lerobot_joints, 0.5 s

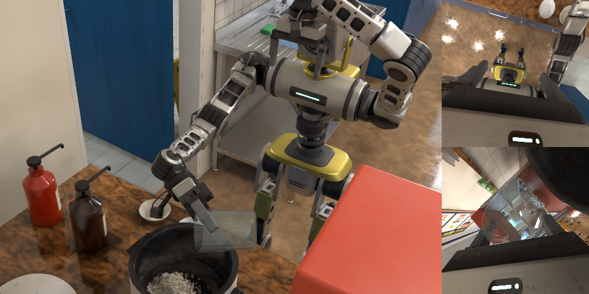R joints 79 -5 -18 25 -96 60 -131, 703 48 1198, 38 90 -23, -48 -2 -88, 87. L joints 142 10 -80 76 -40 115 -98, 279 6 1404, 0 0 -100, 0 -100 0, 110. Torso joints 487. Camera 1303 384 1923, -70 -40 -59, -52 85 5
{"right_j1.pos": 78.7, "right_j2.pos": -4.6, "right_j3.pos": -18.2, "right_j4.pos": 25.1, "right_j5.pos": -96.0, "right_j6.pos": 60.3, "right_j7.pos": -131.3, "right_grip.pos": 79, "left_j1.pos": 141.9, "left_j2.pos": 10.2, "left_j3.pos": -80.4, "left_j4.pos": 75.5, "left_j5.pos": -40.3, "left_j6.pos": 115.2, "left_j7.pos": -98.2, "left_grip.pos": 100, "t1.pos": 487.1}

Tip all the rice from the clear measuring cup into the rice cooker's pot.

{"right_j1.pos": 82.2, "right_j2.pos": -5.0, "right_j3.pos": -26.9, "right_j4.pos": 26.2, "right_j5.pos": -102.1, "right_j6.pos": 65.7, "right_j7.pos": -137.9, "right_grip.pos": 71, "left_j1.pos": 141.9, "left_j2.pos": 10.2, "left_j3.pos": -80.4, "left_j4.pos": 75.5, "left_j5.pos": -40.3, "left_j6.pos": 115.2, "left_j7.pos": -98.2, "left_grip.pos": 100, "t1.pos": 487.1}
